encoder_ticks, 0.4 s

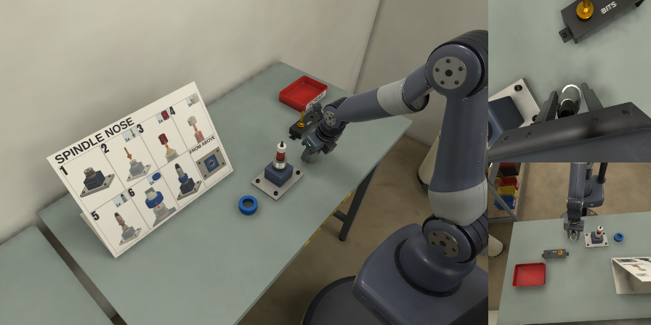R joints 5 30 104 0 29 1, 504 -42 25, 30 -3 -95, -10 -100 0, 47. Torso joints 455. Base. Camera 66 616 800, 52 -44 -73, -65 -76 0
2109,2387,3229,2043,2375,2056,47,455,0,0,2048

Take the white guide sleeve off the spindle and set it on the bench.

2106,2268,3228,2045,2494,2051,47,455,0,0,2048
